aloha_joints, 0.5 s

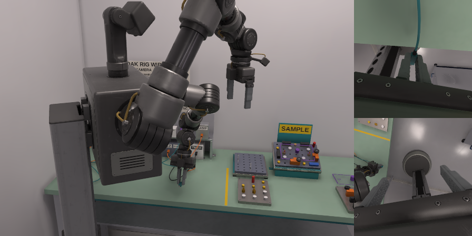R joints 153 -4 -135 101 -28 54 -161, 456 -28 559, 0 0 -100, 0 -100 0, 110. L joints 82 -16 132 106 63 -8 51, 360 282 84, -20 -24 -95, 77 -64 0, 12. Torso joints 918. Base. Camera -115 -999 883, 32 89 -33, 94 -34 0
[1.430, -0.282, 2.311, 1.849, 1.101, -0.139, 0.895, 0.11, 2.673, -0.066, -2.358, 1.757, -0.488, 0.940, -2.803, 1.00, 0.918, 0.000, 0.000, 0.000]

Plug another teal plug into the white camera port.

[1.433, -0.276, 2.185, 1.797, 1.130, -0.002, 0.549, 0.00, 2.672, -0.067, -2.358, 1.756, -0.488, 0.940, -2.803, 1.00, 0.918, 0.000, 0.000, 0.000]
